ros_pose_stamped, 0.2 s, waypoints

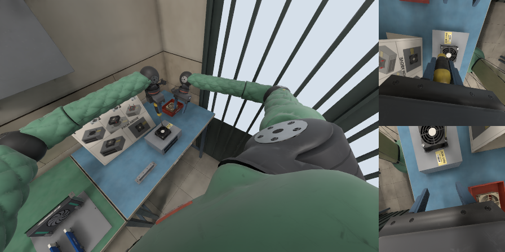R 679 -401 164, -11 41 -91, 96 28 1, 66. L 675 -253 254, 0 -1 -100, -99 -13 0, 29. Base. Head -38 50. Camera 124 -55 769, 50 -39 -77, -62 -79 0
right_pose: {position: {x: 0.6794, y: -0.4008, z: 0.1641}, orientation: {x: -0.584, y: -0.782, z: -0.136, w: 0.170}}
right_gripper: {position: 0.0658}
left_pose: {position: {x: 0.6746, y: -0.2531, z: 0.2541}, orientation: {x: 0.753, y: -0.658, z: 0.006, w: 0.004}}
left_gripper: {position: 0.0288}
base: {forward: 0.0000, left: 0.0000, turn_left: 0.000}
head: {pan: -0.664, tilt: 0.872}

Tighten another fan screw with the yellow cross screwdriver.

right_pose: {position: {x: 0.6795, y: -0.4009, z: 0.1640}, orientation: {x: -0.583, y: -0.782, z: -0.136, w: 0.170}}
left_pose: {position: {x: 0.6749, y: -0.2532, z: 0.2485}, orientation: {x: 0.736, y: -0.677, z: 0.003, w: 0.004}}
left_gripper: {position: 0.0000}
